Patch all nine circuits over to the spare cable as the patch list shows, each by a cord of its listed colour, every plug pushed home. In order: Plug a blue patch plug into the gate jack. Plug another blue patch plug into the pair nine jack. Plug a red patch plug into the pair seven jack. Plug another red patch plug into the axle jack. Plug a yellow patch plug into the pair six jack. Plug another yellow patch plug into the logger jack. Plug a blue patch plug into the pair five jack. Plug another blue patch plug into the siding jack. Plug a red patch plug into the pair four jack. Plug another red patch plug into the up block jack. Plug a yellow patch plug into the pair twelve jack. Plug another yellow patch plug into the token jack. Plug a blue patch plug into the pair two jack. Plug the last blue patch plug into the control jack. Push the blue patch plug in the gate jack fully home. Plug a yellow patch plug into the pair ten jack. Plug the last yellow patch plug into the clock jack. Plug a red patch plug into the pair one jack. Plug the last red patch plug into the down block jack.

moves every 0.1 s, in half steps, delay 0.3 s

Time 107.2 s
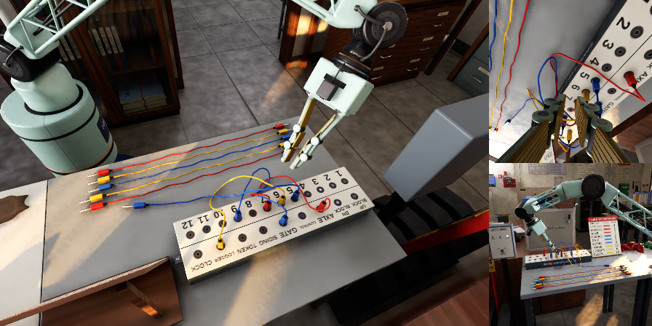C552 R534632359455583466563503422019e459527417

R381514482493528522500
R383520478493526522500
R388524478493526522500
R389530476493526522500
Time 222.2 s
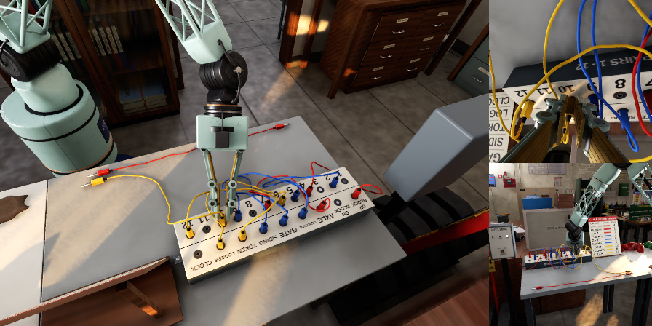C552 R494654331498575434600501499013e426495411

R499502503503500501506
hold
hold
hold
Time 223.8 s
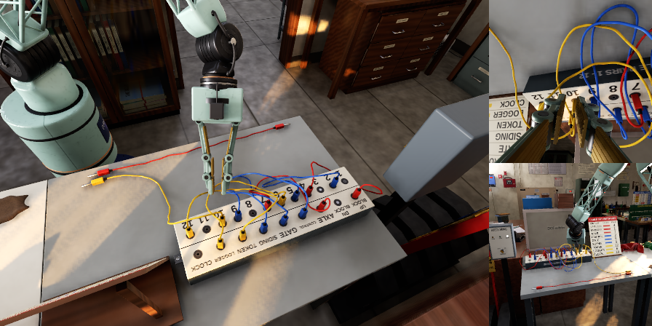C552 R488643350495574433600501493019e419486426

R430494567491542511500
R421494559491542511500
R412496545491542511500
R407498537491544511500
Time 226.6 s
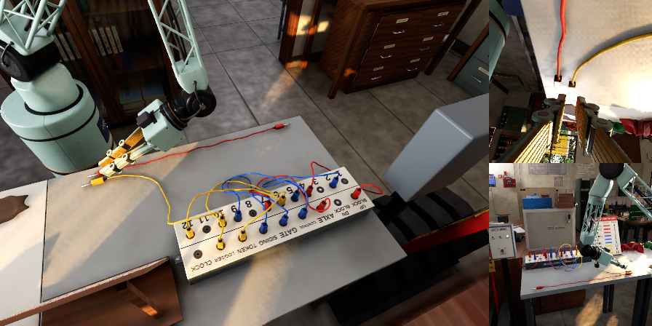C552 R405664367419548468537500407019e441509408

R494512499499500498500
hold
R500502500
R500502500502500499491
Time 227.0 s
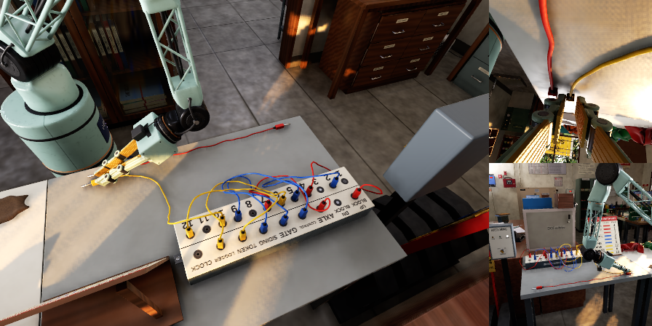C552 R402671365418548469536501407019e443513404

R500502500502500499491
R500502500501500497491
R500502500499500498486
R500502500500500500500
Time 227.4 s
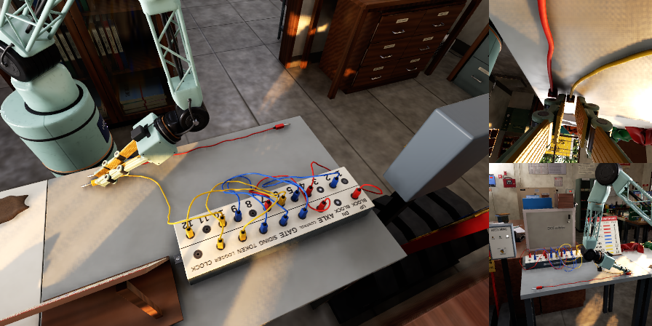C552 R402671365418549469536501407014e443513404

hold
hold
hold
R500488500
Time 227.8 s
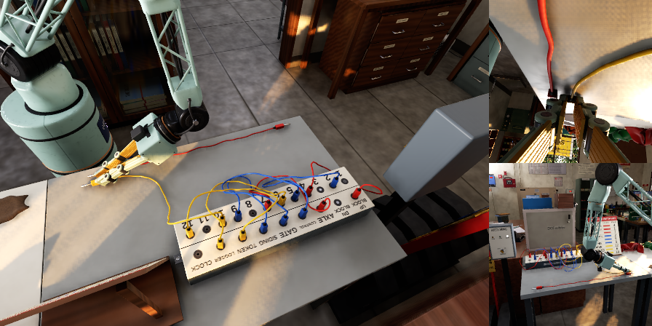C552 R402671365418549469536501407013e443513404

R500472500
R506452501
R513440498501502497500
R528432488499506488500
R543430471501508480500
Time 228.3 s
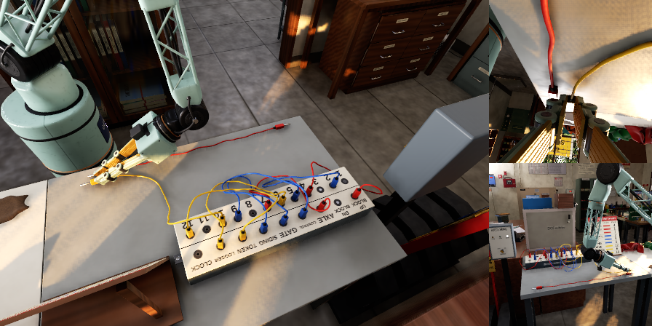C552 R402667365419549469536500407013e439508406

R551436461501512473500
R553448454500512468500
R551456448500512464500
R550460446500512464500
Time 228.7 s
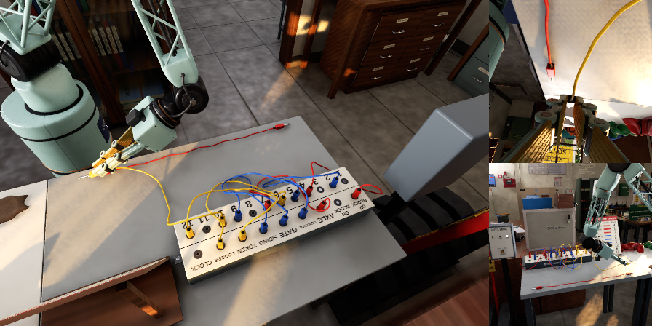C552 R409653362424559473532498405013e422493407

R548462446500512461500
R546464444500510461500
R542466445500510461500
R543470446500512461500
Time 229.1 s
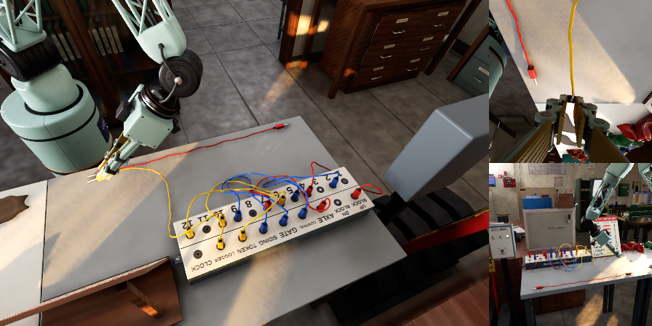C552 R420643351438576481520492402013e405483406

R545470445498512462500
R546470444498512462500
R548470446499512460500
R548474446499512460500
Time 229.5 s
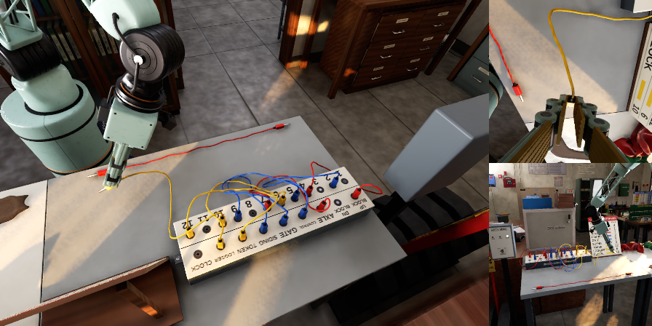C552 R429636340459590486509489401013e391477404

R548474446499512460500
R548478446499512460500
R547480448499512460500
R549482452501512458500
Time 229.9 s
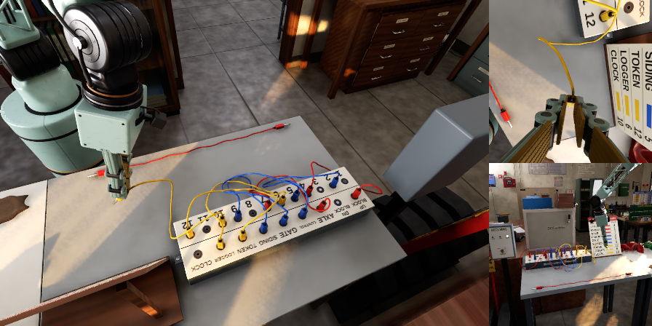C552 R439629328482598489496488401013e381474402

R552484452501512458500
R552484452499512460500
R554488455499512460500
R556494462501514458500
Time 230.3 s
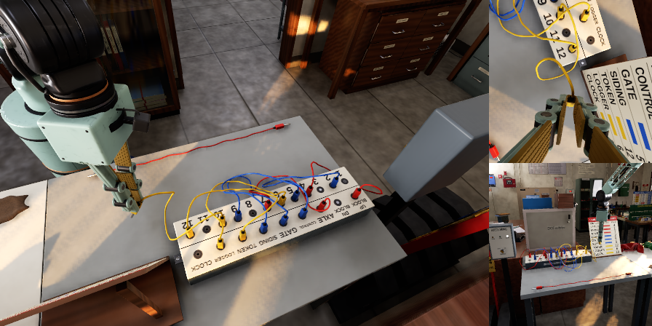C552 R449624318508599491485492402013e375472399

R559498467500512461500
R562502470500510464500
R560504478499508474500
R556506483500506483500
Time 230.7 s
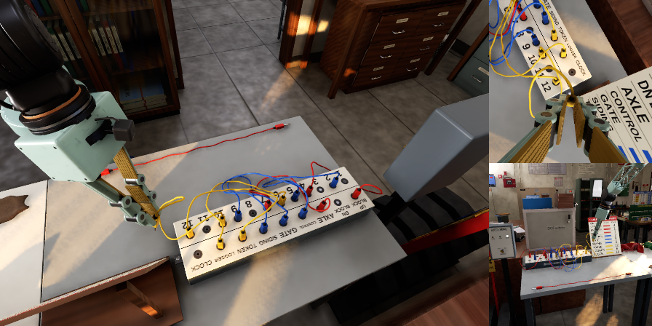C552 R460622309533594489474498403013e373473395

R546504493
R534506496
R517502500498500497500
hold
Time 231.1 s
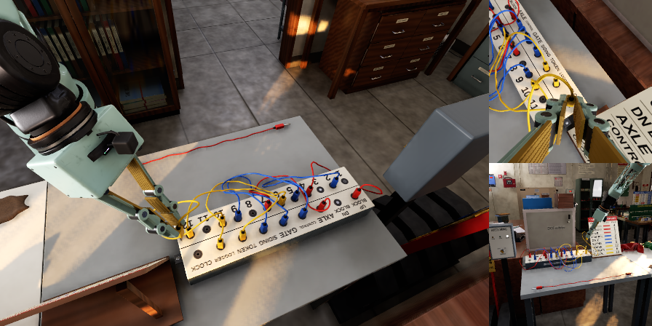C552 R472622304545588488469503405013e376476391

hold
hold
hold
hold
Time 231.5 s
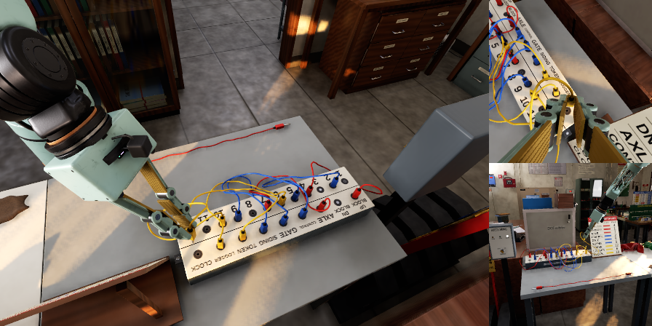C552 R475622304547587487469502405013e377476391

hold
hold
hold
hold
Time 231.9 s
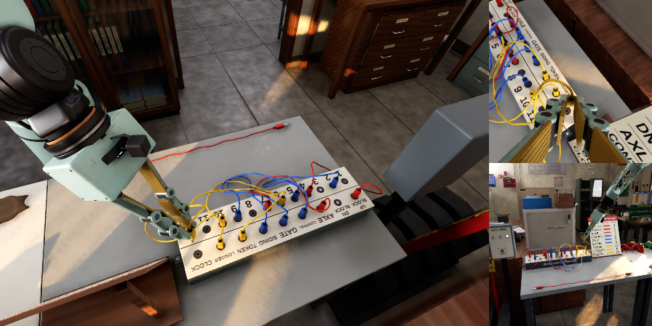C552 R475622304547587487469502405013e377476391

hold
hold
hold
hold
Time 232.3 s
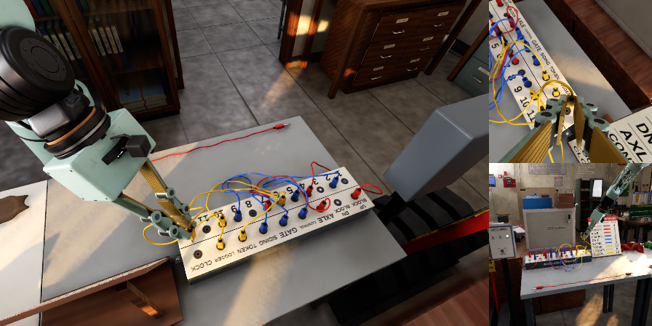C552 R475622304547587487469502405013e377476391

hold
hold
hold
hold
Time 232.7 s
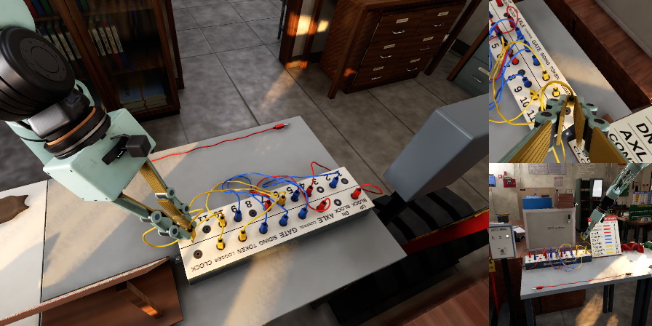C552 R475622304547587487469502405013e377476391

hold
hold
hold
hold
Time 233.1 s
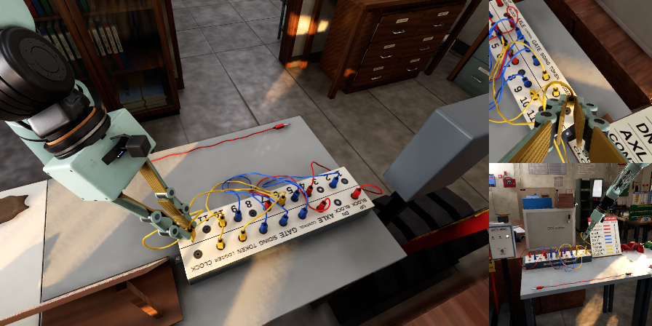C552 R475622304547587487469502405013e377476391

hold
hold
hold
hold
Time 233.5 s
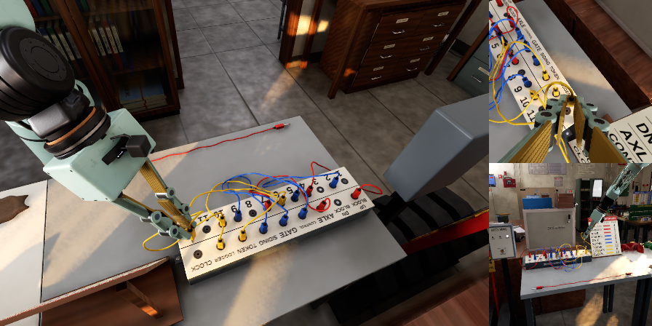C552 R475622304547587487469502405013e377476391

hold
hold
hold
hold
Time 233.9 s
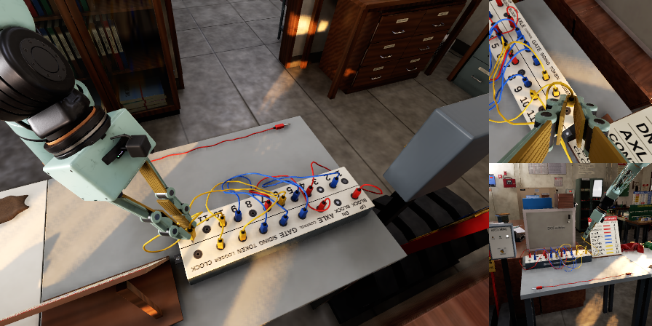C552 R475622304547587487469502405013e377476391

hold
hold
hold
R502514499502496499500
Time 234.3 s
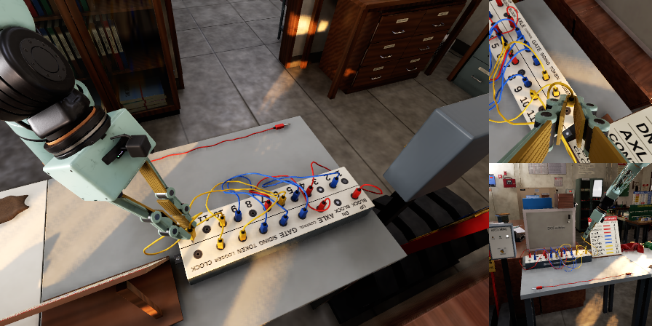C552 R475622304547587487469502405013e377476391

R502528499502490499500
R502544496501484497500
R501550497501482497500
R499554498499488498500
R498554501500494500500
R498542501
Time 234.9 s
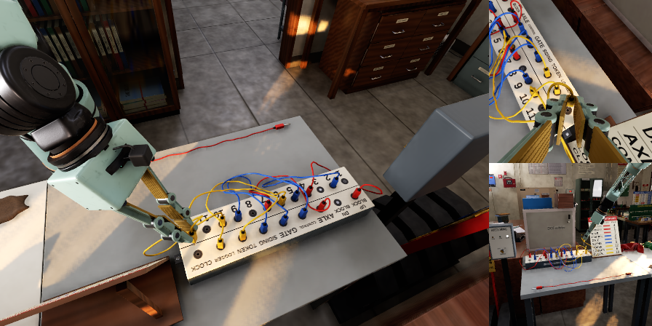C552 R475629304548587491477503403013e379480384

R502534499
R500526500
R500522500
R498522501
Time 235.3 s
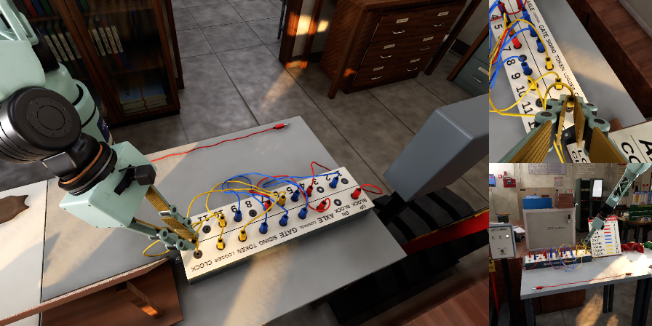C552 R475639304549587494481503402013e383484379

R498524501
R498530501
R500534500
R500536500
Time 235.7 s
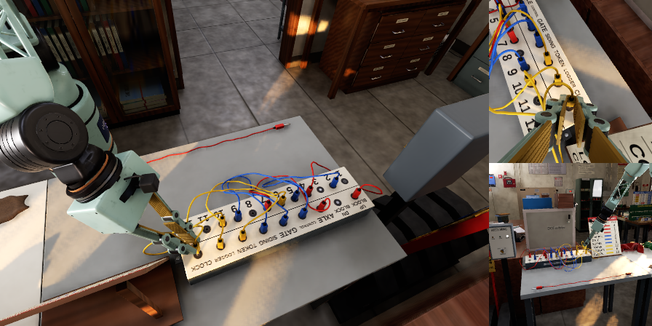C552 R475644304549587493481503402013e385486377

R501534502
R501528502
R500520500
R500512500
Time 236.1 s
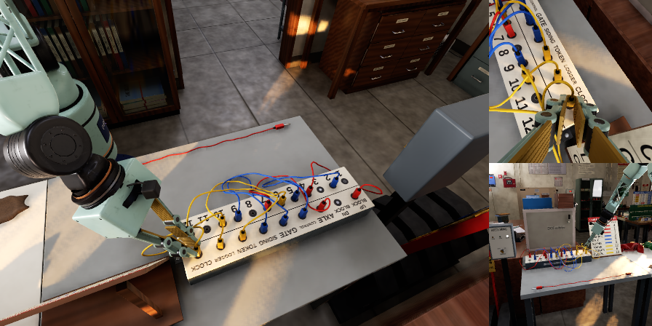C552 R475649304550586493481503402013e386488374

R500504500
R500502500
hold
R500502500
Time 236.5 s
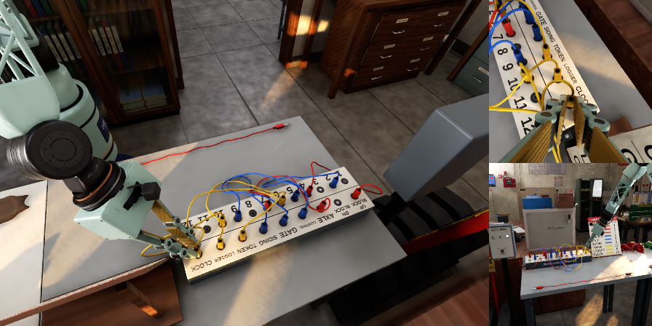C552 R475650304550586493481503402013e386488374

hold
R500502500500500500514
R500502500500500500506
hold
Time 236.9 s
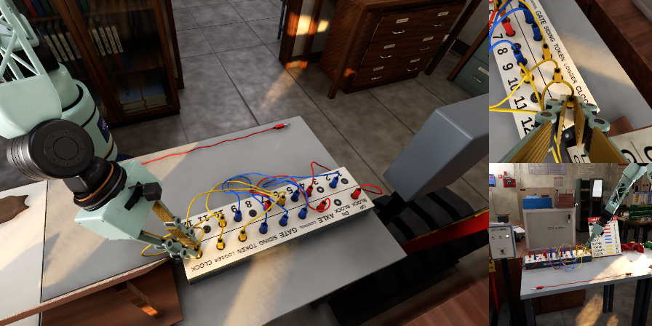C552 R475649304549587493481503402013e386488374

hold
hold
hold
R498498501
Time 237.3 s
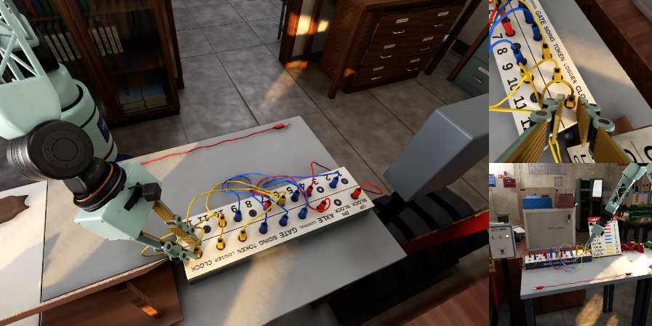C552 R475650304549587493481503402019e386488374

R494490502
R487478502
R479464505
R473450506
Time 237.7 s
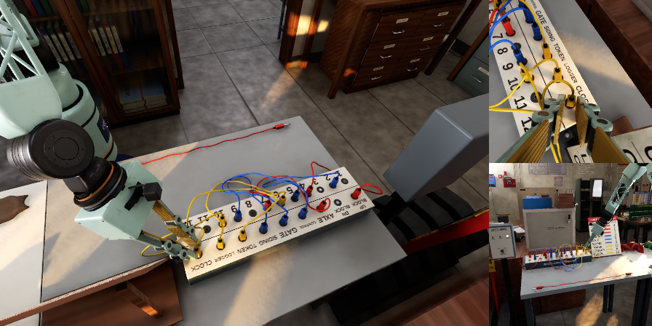C552 R475649304549587493481503402019e386487375

R464434510
R454426514
R449424532
R455432551502496499500
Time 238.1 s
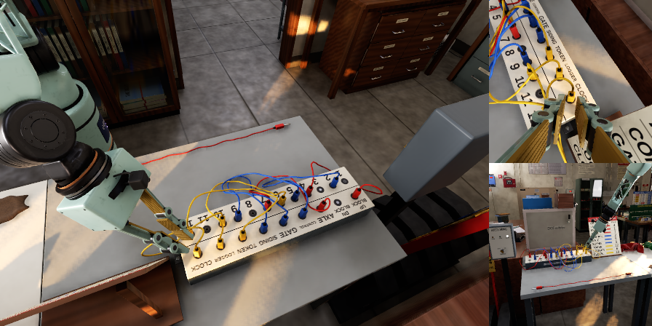C552 R469639305550587493481503402019e379481381

R482456580501492497500
R513482597502488496500
R541500605504486495500
R550504601503486493500
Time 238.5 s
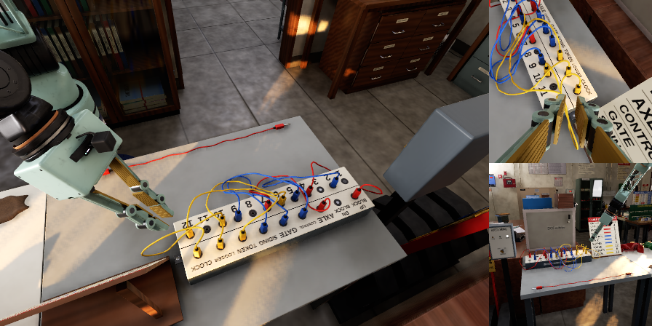C552 R461625316552585493483503401019e368472394

R558506599503484491500
R563508595503484491500
R565510591503484491500
R567512595503484491500
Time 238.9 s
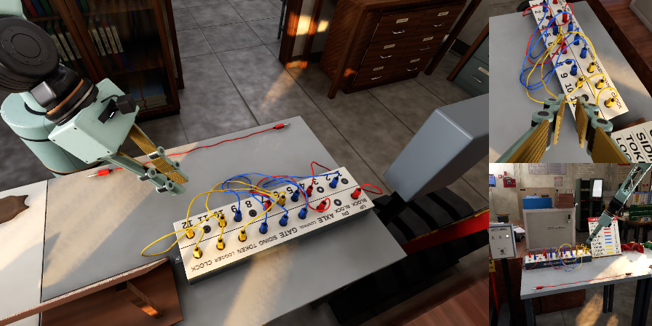C552 R470625337555583498492503400019e370470403

R567514590505484489500
R568516592505484489500
R567518590505484489500
R568520592504484488500
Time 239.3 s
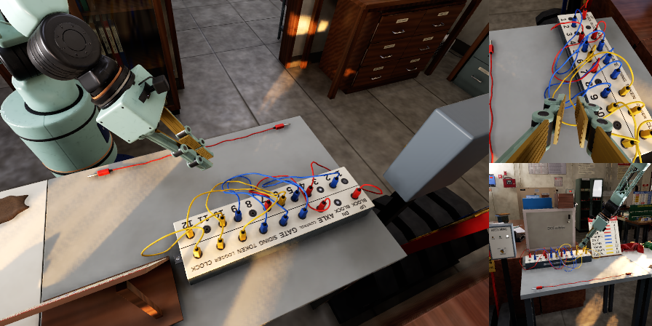C552 R484627356560580505502504400019e376471407

R568522589504484488500
R570524588502484489500
R569526586502484489500
R564528587502484489500
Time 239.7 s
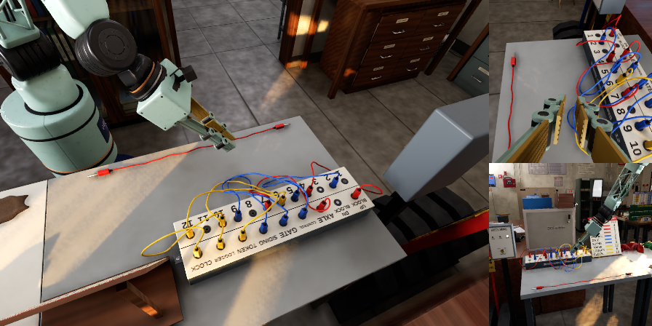C552 R498632375564576512513505401019e386473409

R567532587504484488500
R568534589504484488500
R566540586502486489500
R562546584502486489500
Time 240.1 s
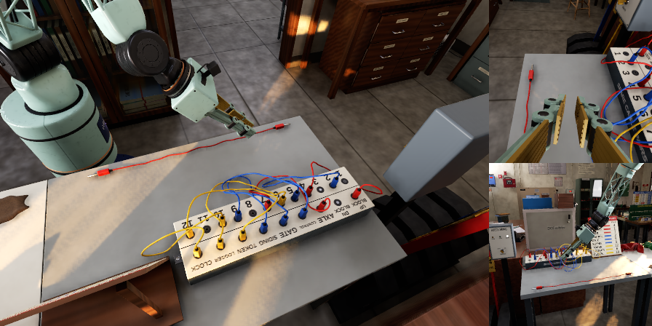C552 R512637393567572519524504403019e399478411

R563550581503486491500
R563554578503486491500
R555552574502490492500
R546552563503494493500
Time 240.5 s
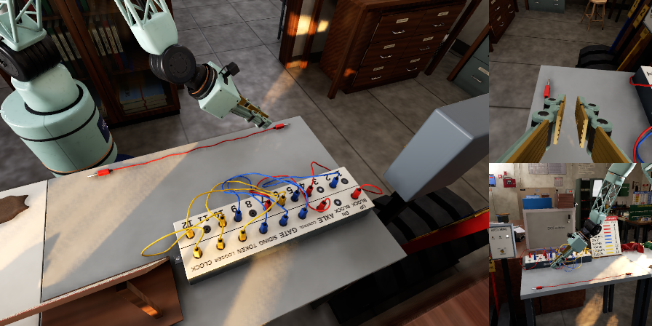C552 R525646411568568526533503406019e414486413

R535542551
R529534538501498497500
R521522527
R515516519
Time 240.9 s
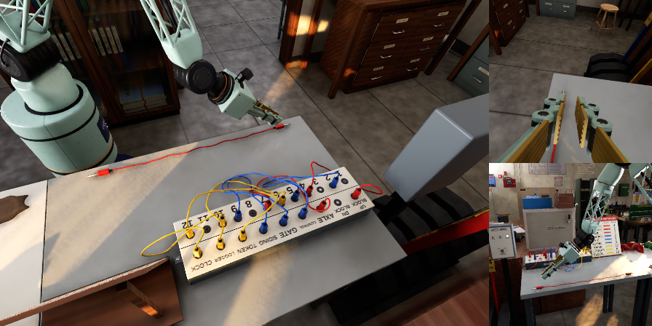C552 R535657424569565530538503407019e428495417

hold
R501502502
R500500500
hold
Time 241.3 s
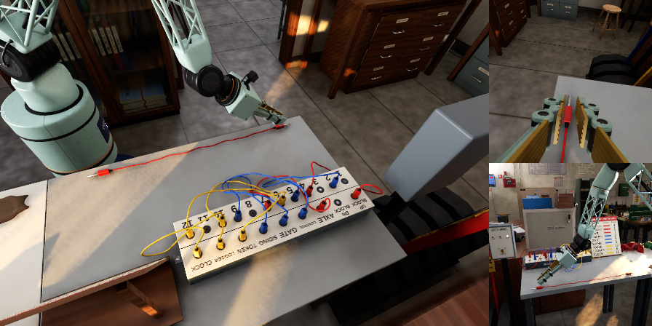C552 R538660428570565530538502408019e433498419

hold
hold
R500510500
R498520501
R498528501
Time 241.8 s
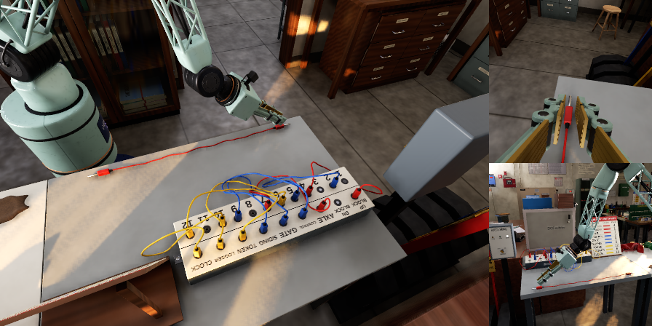C552 R538660428570565530538502408019e433498419

R498528501
R499526498
R500518500
R500508500
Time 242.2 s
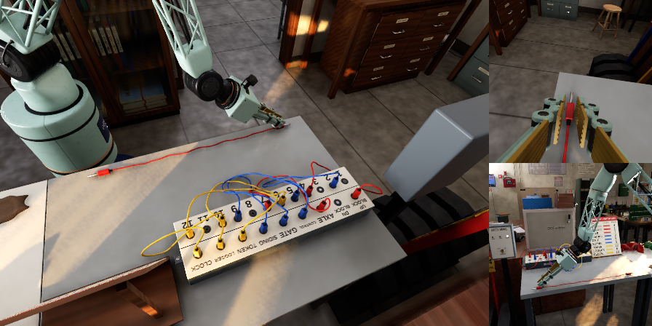C552 R538665429570565531538502408019e436502418

hold
hold
R500500500500500500481
hold
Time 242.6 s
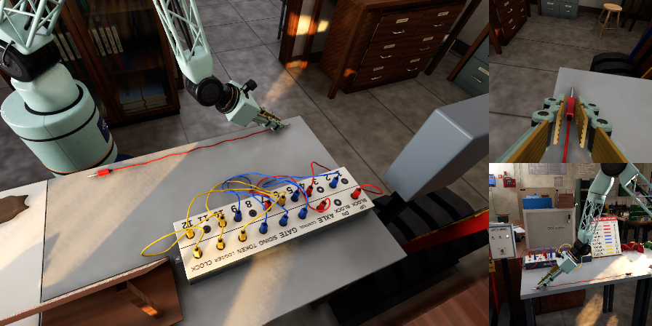C552 R538667429570565531538502408019e438504417

hold
hold
hold
hold
R499486498
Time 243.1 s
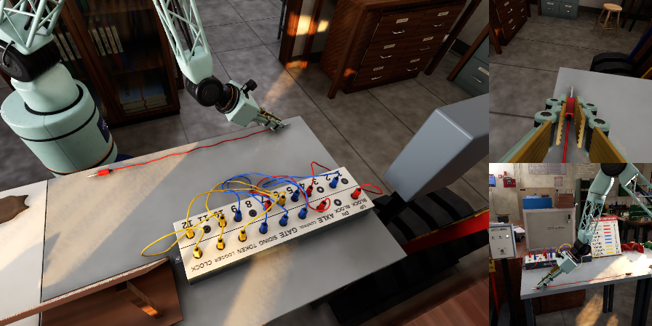C552 R538667429570565531538502408013e438504417

R501470497
R503450498499498503500
R509440499496496505500
R513442494490492510500
R518448488483490514500
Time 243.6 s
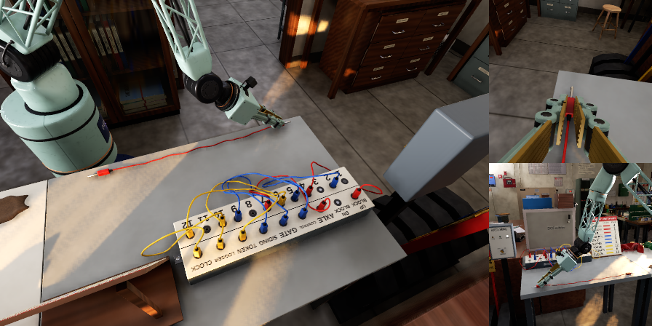C552 R539662428570565531539502408013e434500418

R519458482481488515500
R516466481482490512500
R516474481484492511500
R516478484484492511500
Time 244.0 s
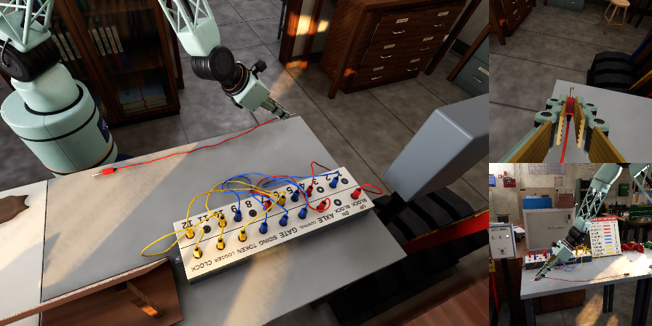C552 R542651426561573529545497411013e425492422

R515480483485492510500
R515480483485492510500
R515480483485492510500
R516482484485492510500
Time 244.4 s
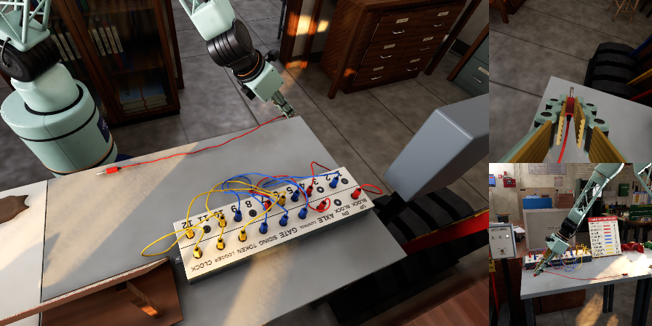C552 R545646423553581524552491415013e423490424

R515482483485492510500
R515482483484492511500
R518480480483490514500
R521480478481488515500
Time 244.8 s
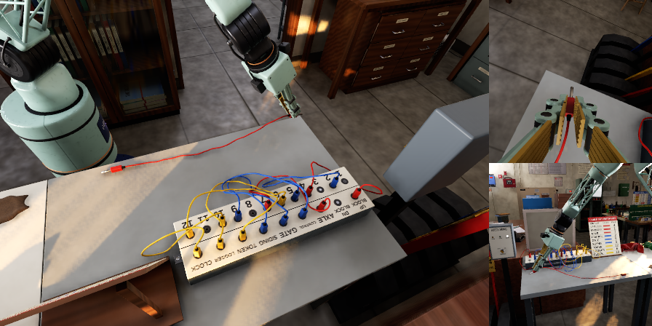C552 R548642419546587519558487419013e423489426

R524482471478488517500
R526478467474486518500
R531476467472484519500
R531472467470484520500
